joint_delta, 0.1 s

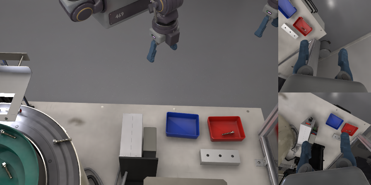R joints 162 8 37 107 35 -59 3, 349 -114 398, 0 0 -100, 0 100 0, 72. L joints 149 1 -3 82 -1 -67 -2, 459 242 385, 0 0 -100, 0 100 0, 72. Torso joints 441. Base. Camera 784 -521 975, -49 36 -80, 59 81 0

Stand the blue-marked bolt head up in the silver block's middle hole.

R500501500501500502500500 L499499500498500498500500 B492495550
